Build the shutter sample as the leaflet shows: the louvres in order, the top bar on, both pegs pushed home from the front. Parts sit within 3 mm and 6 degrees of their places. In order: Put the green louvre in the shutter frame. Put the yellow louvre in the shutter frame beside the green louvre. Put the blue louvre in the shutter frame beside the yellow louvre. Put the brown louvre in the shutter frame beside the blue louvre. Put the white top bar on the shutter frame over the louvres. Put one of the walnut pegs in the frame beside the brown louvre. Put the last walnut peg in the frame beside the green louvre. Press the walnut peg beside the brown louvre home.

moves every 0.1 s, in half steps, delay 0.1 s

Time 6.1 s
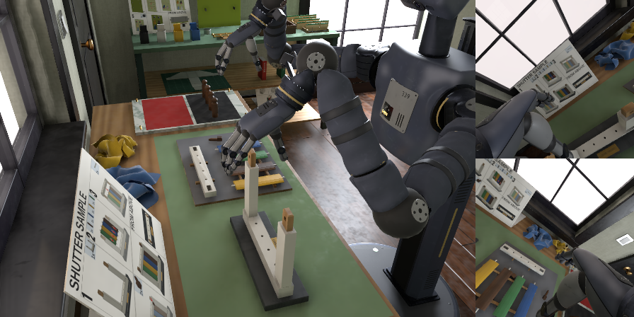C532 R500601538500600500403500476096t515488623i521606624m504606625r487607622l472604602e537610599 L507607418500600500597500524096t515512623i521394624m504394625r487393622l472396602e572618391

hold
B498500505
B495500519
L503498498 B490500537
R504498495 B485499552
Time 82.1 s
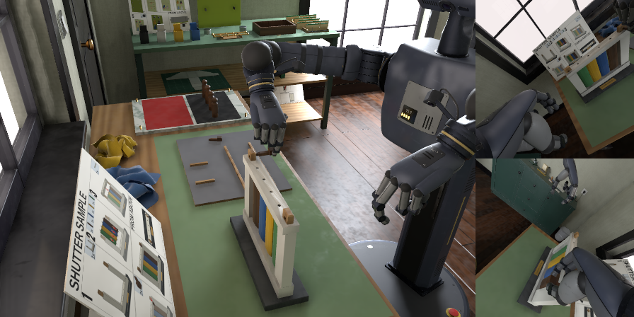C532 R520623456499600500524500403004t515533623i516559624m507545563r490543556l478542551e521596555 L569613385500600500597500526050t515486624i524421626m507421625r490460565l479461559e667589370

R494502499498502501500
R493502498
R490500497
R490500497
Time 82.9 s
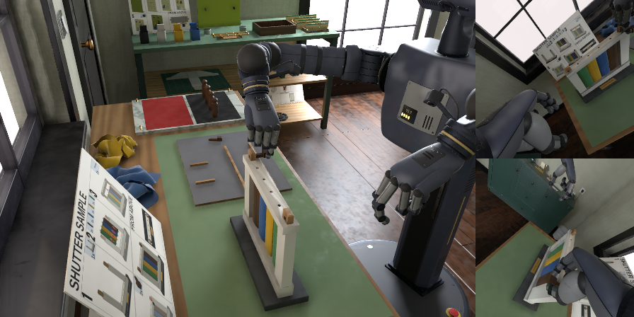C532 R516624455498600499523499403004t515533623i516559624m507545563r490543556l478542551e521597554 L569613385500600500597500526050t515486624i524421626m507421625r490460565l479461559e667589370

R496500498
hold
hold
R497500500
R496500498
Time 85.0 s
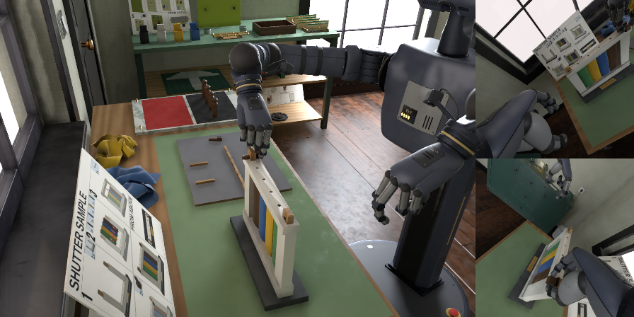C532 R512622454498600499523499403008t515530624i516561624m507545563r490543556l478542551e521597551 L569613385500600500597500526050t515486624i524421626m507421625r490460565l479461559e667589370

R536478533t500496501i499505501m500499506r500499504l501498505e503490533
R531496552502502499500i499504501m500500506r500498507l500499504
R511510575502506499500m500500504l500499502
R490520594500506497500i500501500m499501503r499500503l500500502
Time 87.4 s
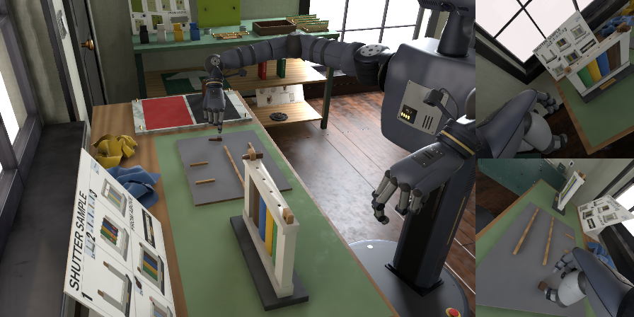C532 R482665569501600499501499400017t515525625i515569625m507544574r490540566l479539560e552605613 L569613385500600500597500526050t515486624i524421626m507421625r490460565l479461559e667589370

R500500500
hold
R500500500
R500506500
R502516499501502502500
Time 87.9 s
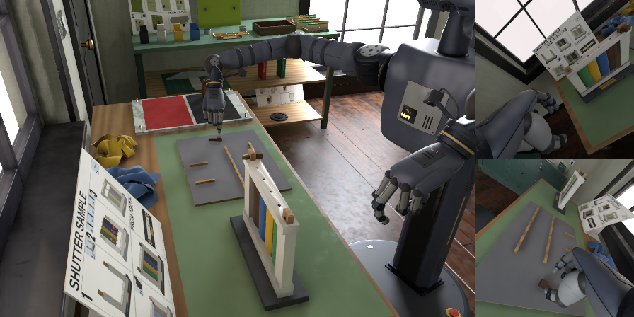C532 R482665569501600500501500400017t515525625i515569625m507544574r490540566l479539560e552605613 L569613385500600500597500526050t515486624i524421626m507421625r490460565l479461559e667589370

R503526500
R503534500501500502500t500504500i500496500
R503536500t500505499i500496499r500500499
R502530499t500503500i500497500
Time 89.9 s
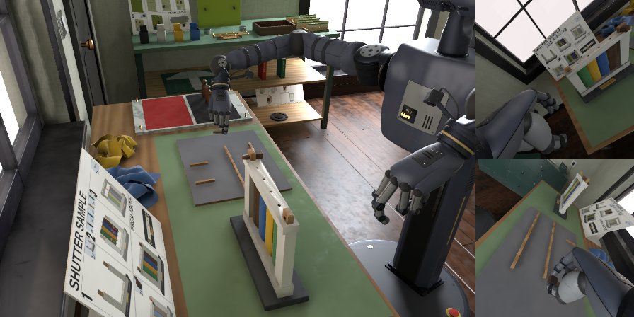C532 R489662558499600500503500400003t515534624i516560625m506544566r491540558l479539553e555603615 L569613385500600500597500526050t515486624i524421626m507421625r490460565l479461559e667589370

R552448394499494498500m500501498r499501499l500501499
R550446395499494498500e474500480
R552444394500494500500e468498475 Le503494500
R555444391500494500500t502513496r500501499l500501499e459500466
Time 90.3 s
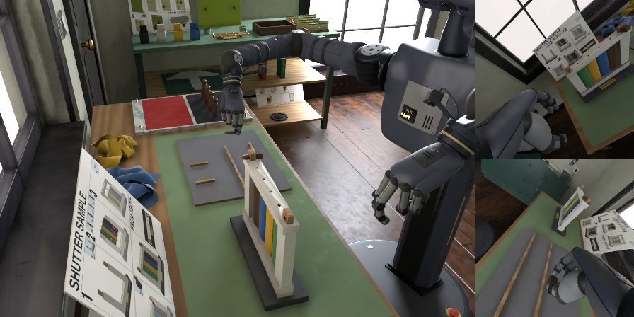C532 R500650534500600500507500400003t515534624i516560625m506545563r490541557l479541552e552603612 L569613385500600500597500526050t515486624i524421626m507421625r490460565l479461559e667589370

R556446390499496498500e451500457
R555446391499496498500
R550450392499494498500
R548458392499494498500
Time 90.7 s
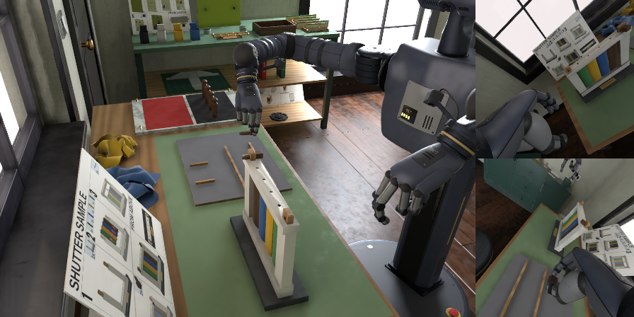C532 R512638510500600500510500401003t515534624i516560625m506545563r490542556l478542551e542603603 L569614385500600500596500526050t515486624i524421626m507421625r490460565l479461559e667589370

R544466387500496500500
R539472384500496500500e447486402 Le500500500
R535478379499494498500e452480393
R534482377
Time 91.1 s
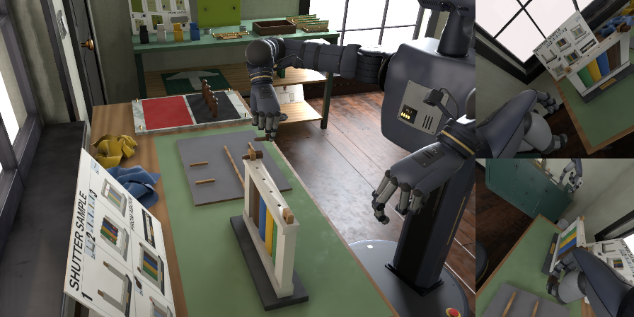C532 R522630485500600501514501401003t515534624i516560625m506545563r490542556l478542551e529601583 L569613385500600500597500526050t515486624i524421626m507421625r490460565l479461559e667589370

R534484377498496501500
R531484377498494501500
R528484377498494501500
R527484372498496501500e500480376
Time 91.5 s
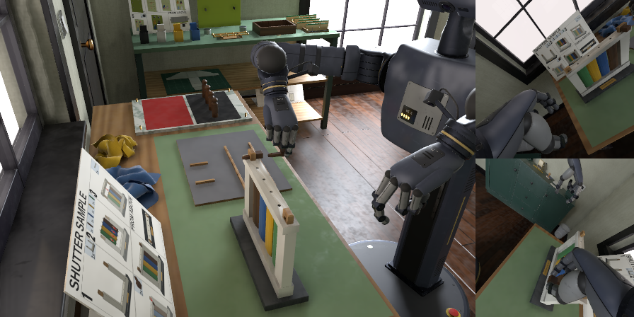C532 R529626458501600501518501402003t515534624i516560625m506545563r490542556l478542551e521598557 L569613385500600500597500526050t515486624i524421626m507421625r490460565l479461559e667589370

R529484368497496500500e511476375
R532484369497494500500
R533484370
R534484375498496501500
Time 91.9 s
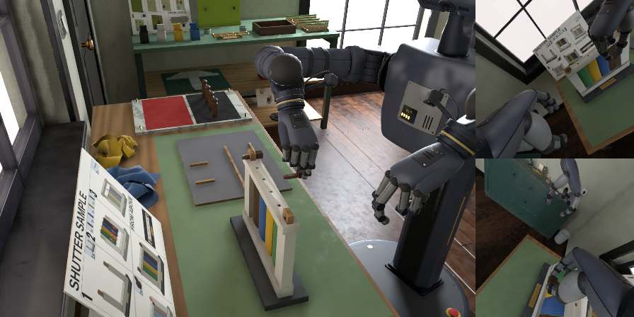C532 R535623429501600501522500403003t515534624i516560625m506545563r490542556l478542551e523593528 L569614385500600500596500526050t515486624i524421626m507421625r490460565l479461559e667589370

R526490393498496501500
R512496415498496501500
R491502443e535492445
R476506466e524490469
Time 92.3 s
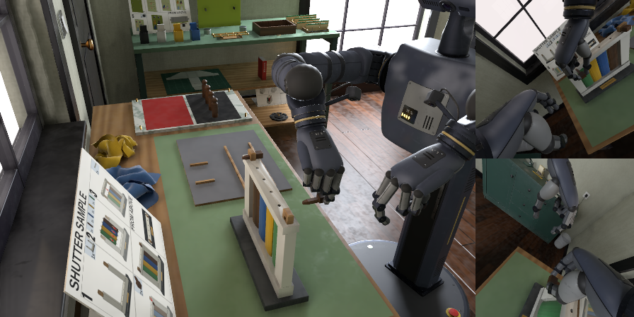C532 R541620405501600501525501403003t515534624i516560625m506545563r490542556l478542551e534591504 L569614385500600500596500526050t515486624i524421626m507421625r490460565l479461559e667589370

R472508484497500500500e512492483
R481506495e505494496
R490502497
R497500500
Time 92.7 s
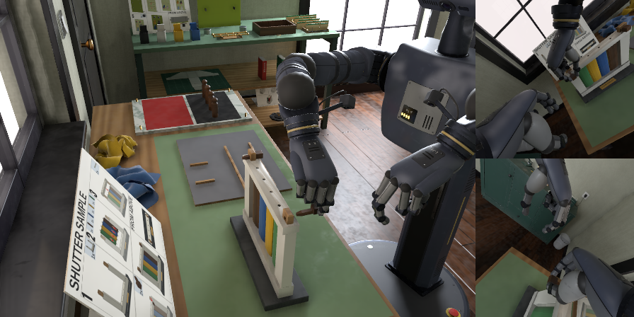C532 R536622400501600501526500403003t515534624i516560625m506545563r490542556l478542551e538589499 L569614385500600500597500526050t515486624i524421626m507421625r490460565l479461559e667589370

hold
hold
hold
hold
R498500501
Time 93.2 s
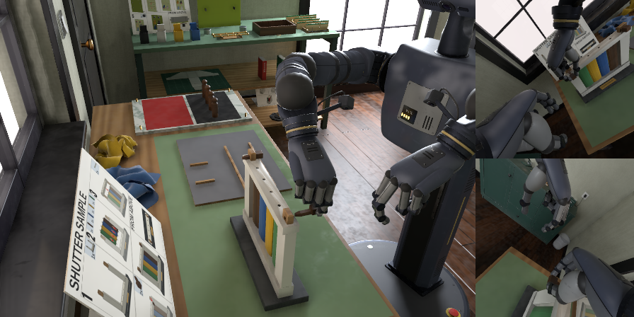C532 R536622400501600500526500403003t515534624i516560625m506545563r490542556l478542551e538589499 L569613385500600500597500526050t515486624i524421626m507421625r490460565l479461559e667589370

R498502501498500501500
R497506502498502501500
R495510504498502501500
R495508504497502502500
R495506504
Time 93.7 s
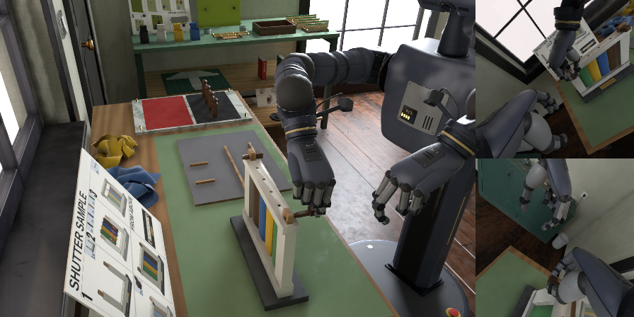C532 R535623400500600499525499403003t515534624i516560625m506545563r490542556l478542551e537590500 L569613385500600500597500526050t515486624i524421626m507421625r490460565l479461559e667589370

R496504501
R494504499
R493502498
R490500497
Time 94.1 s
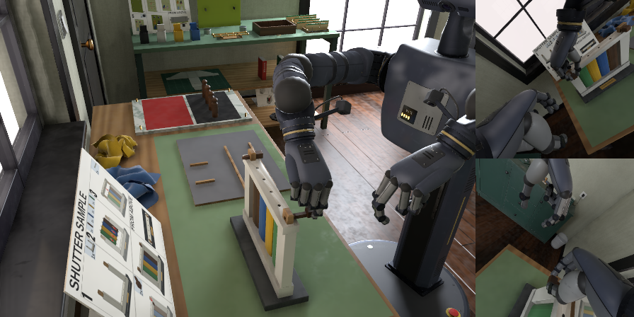C532 R534624400499600498524498403003t515534624i516560625m506545563r490542556l478542551e536591501 L569613385500600500597500526050t515486624i524421626m507421625r490460565l479461559e667589370

R490498497
R490500497
R490500497
R490500497
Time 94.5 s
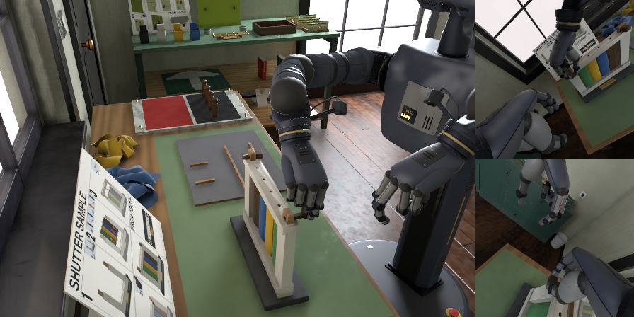C532 R532624399499600498524498403003t515534624i516560625m506545563r490542556l478542551e537591500 L569613385500600500597500526050t515486624i524421626m507421625r490460565l479461559e667589370

R494500499e502492496
hold
hold
hold
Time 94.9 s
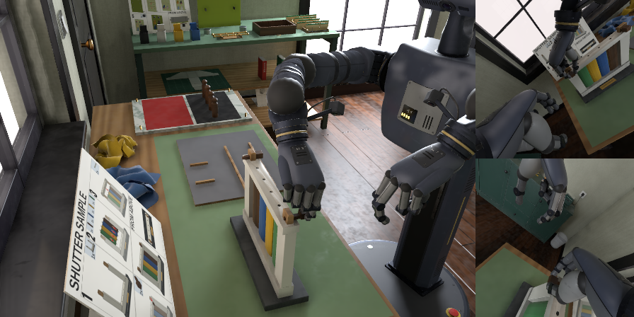C532 R531624399499600498525499403003t515534624i516560625m506545563r490542556l478542551e537590499 L569613385500600500597500526050t515486624i524421626m507421625r490460565l479461559e667589370

hold
R497498500
R492498499
R488500497
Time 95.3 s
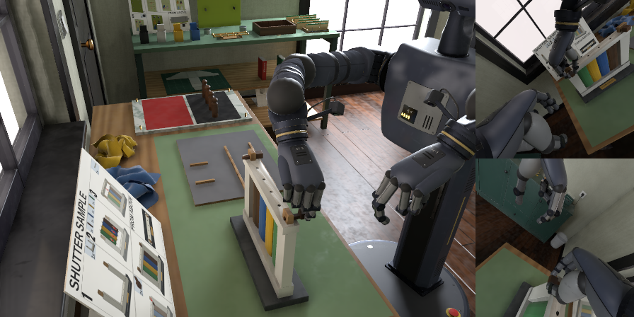C532 R531624399499600498524498403003t515534624i516560625m506545563r490542556l478542551e538590499 L569613385500600500597500526050t515486624i524421626m507421625r490460565l479461559e667589370

R485500497
R485500497
R486502498
R489502499
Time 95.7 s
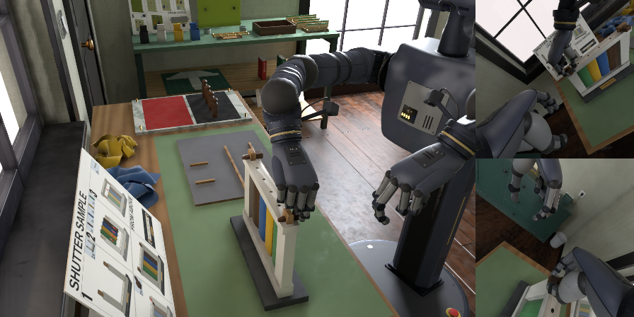C532 R528624398500600498524498403003t515534623i516560625m506545563r490542556l478542551e539590497 L569613385500600500597500526050t515486624i524421626m507421625r490460565l479461559e667589370

R492502499
R496502501
R500502503
R501502502
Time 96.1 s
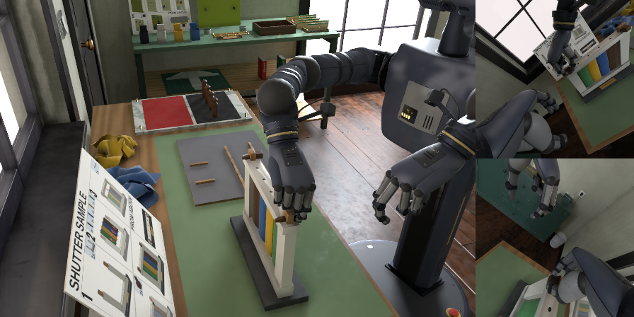C532 R526624398500600498525498403003t516534624i516560625m506545563r490542556l478542551e540590496 L569613385500600500597500526050t515486624i524421626m507421625r490460565l479461559e667589370

R502502503t501509498i501490497r500501500
Rt501503499i501497499
Rt500499500i500501500r500499500
Rt501498500i500502500r500499500
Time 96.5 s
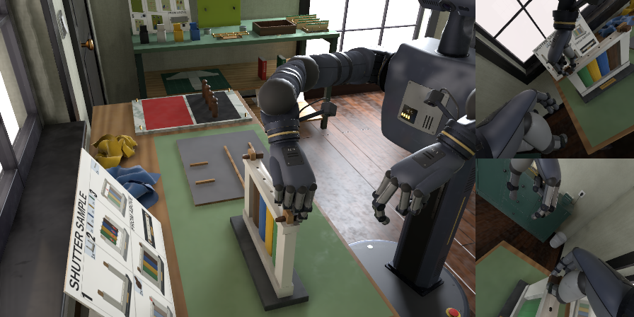C532 R527624398499600498524498403004t515534624i516561625m506545563r490542556l478542551e539590497 L569613385500600500597500526050t515486624i524421626m507421625r490460565l479461559e667589370

R500500500
hold
Rt500495500i500503500
R503494500t500491501i500506500m500499505r500500503l500499503
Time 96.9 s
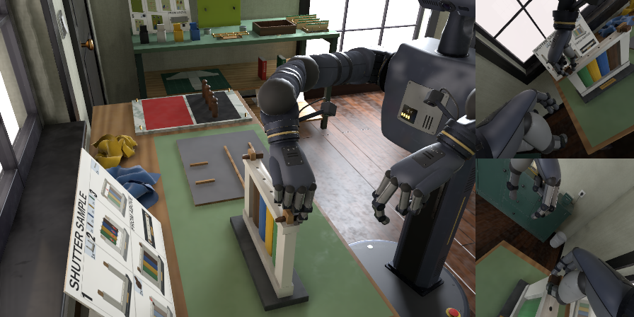C532 R527624398499600498524498403006t515533623i516563625m506545563r490542556l478542551e539590496 L569613385500600500597500526050t515486624i524421626m507421625r490460565l479461559e667589370

R507484502t500491501m500500504r500499503
R518470506t500487500i499511500m500500506r500499507l500500504
R534462514t500484500i499516500m500500506l500499503
R545464528t500487500l500500503
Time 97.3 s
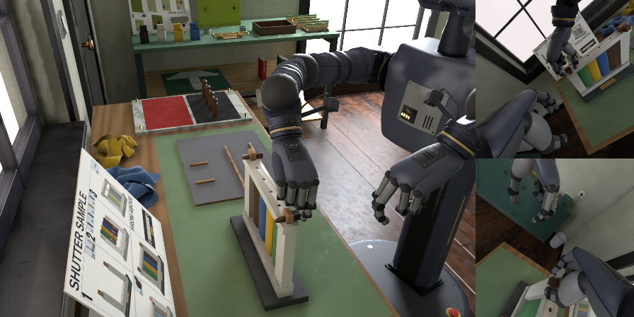C532 R529621399499600498524498403020t515522624i516571625m506545567r490540560l478541554e539589497 L569614385500600500597500526050t515486624i524421626m507421625r490460565l479461559e667589370

R547468547i500507500m500499504r500500502e467474556
R536468569r500500502l500500502e462470575
R525464584l501498503
R514464583m500500501
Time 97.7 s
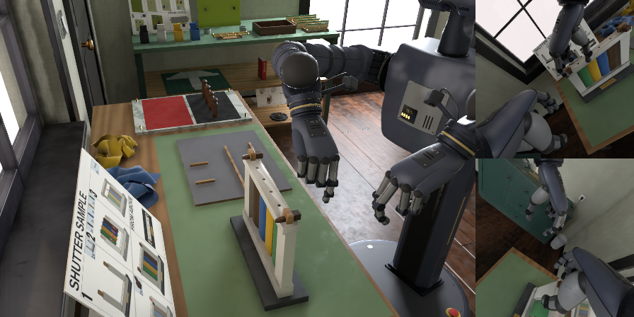C532 R538614408499600498524498403039t515510624i515584625m506544573r490540565l478541557e532583510 L569614385500600501597500526050t515486624i524421626m507421625r490460565l479461559e667589370

R505470572r500500501l501500501
R501478550
R499486528
hold
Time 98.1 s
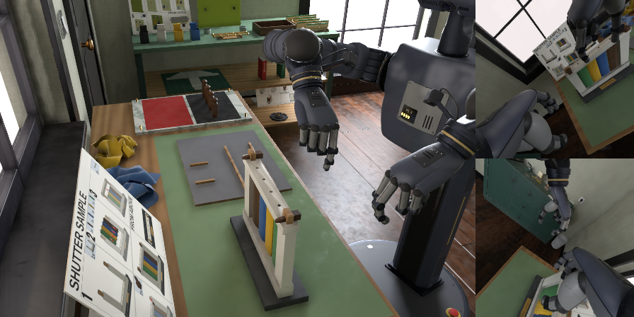C532 R540607424499600498524498403039t515509624i515584625m506544574r490540566l479539559e527580524 L569613385500600500597500526050t515486624i524421626m507421625r490460565l479461559e667589370

R500498503l500499500
R500500500500500500500
hold
R500500503
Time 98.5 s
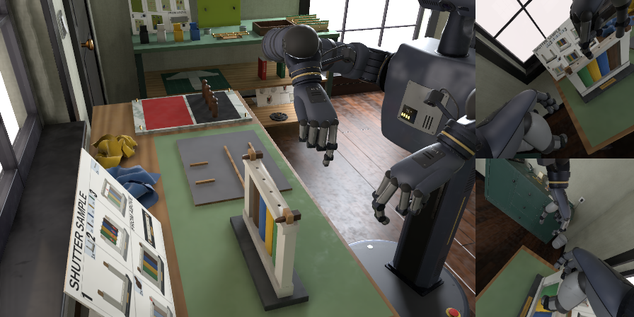C532 R540606425499600498524498403039t515509624i515584625m506544574r490540566l479539559e527580525 L569613385500600500597500526050t515486624i524421626m507421625r490460565l479461559e667589370

R494504512
R488508524
R477514546
R466518567502498499500e484512564
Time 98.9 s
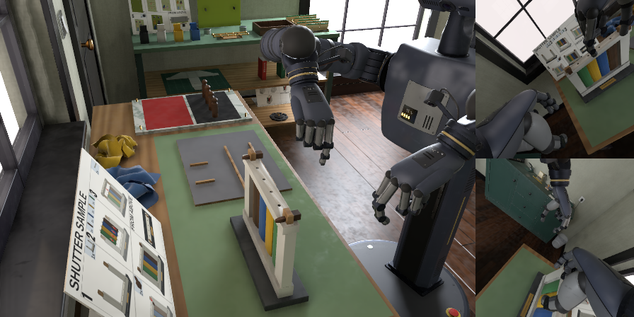C532 R538608429499600498524498403039t515509624i515584625m506544574r490540566l479539559e526581528 L569614385500600500597500526050t515486624i524421626m507421625r490460565l479461559e667589370

R461522576
R461522576
R461524576502498499500
R459524578
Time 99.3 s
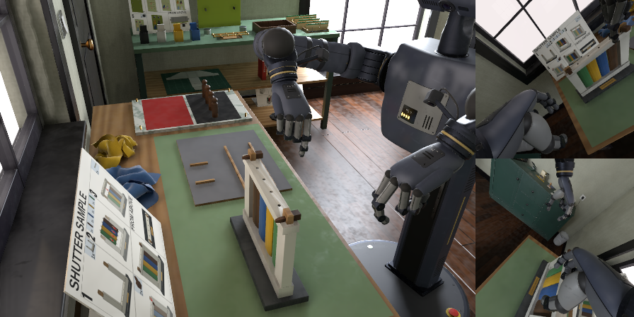C532 R530612446500600498525498403039t515509624i515584625m506544574r490540566l479539559e522586543 L569613385500600500597500526050t515486624i524421626m507421625r490460565l479461559e667589370

R459524578
R461522574503498500500e503516566
R460526556e504512548
R461530535
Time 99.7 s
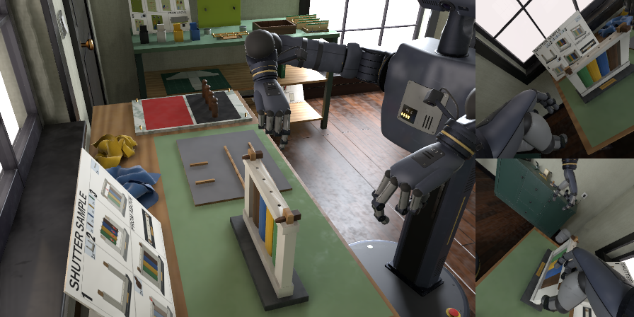C532 R521618462500600499527499404039t515509624i515584625m506544574r490540566l479539559e522591559 L569613385500600500597500526050t515486624i524421626m507421625r490460565l479461559e667589370

R465530514
R469524499
R475512494
R482504494
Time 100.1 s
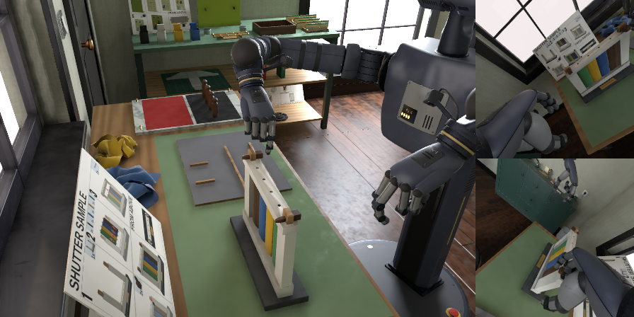C532 R514624465500600500527500404039t515509624i515584625m506544574r490540566l479539559e522594562 L569614385500600500597500526050t515486624i524421626m507421625r490460565l479461559e667589370

R489500496
R492498496
R494498499
hold
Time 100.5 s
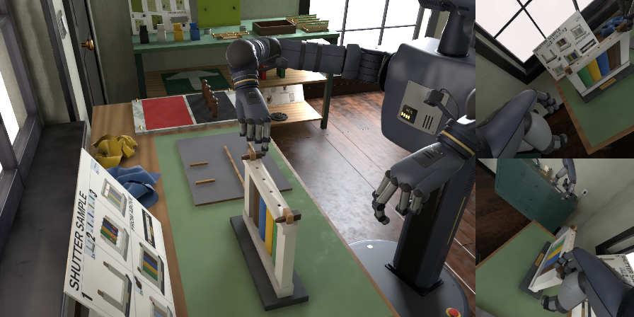C532 R511624464500600500527500404039t515509624i516584625m506544574r490540566l479539559e522595560 L569613385500600500597500526050t515486624i524421626m507421625r490460565l479461559e667589370

R501500502
R508500501
R523494500
R538486496
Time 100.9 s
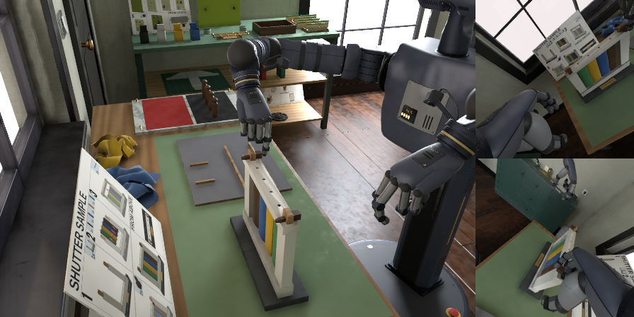C532 R513624464500600500527500404039t515509624i515584625m506544574r490540566l479539559e522595561 L569613385500600500597500526050t515486624i524421626m507421625r490460565l479461559e667589370

R548470483
R552456469e500468474
R553448461
R550450461
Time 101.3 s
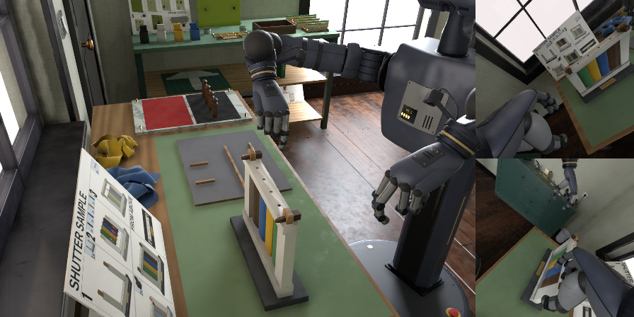C532 R523616460500600500527500404039t515509624i515584625m506544574r490540566l479539559e522591559 L569614385500600500597500526050t515486624i524421626m507421625r490460565l479461559e667589370

R536462472
R521478481
R508490491
hold
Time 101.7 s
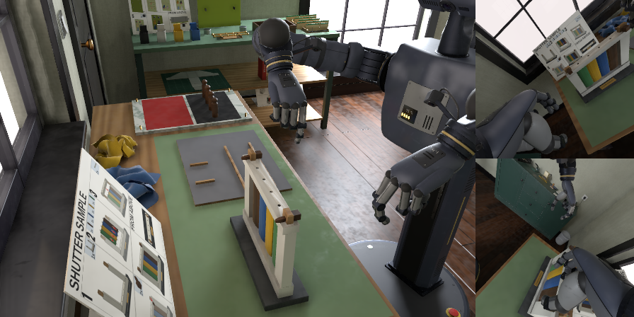C532 R530609454500600500527500404039t515509624i515584625m506544574r490540566l479539559e522586552 L569613385500600500597500526050t515486624i524421626m507421625r490460565l479461559e667589370

hold
R501500502
hold
hold
R500500500
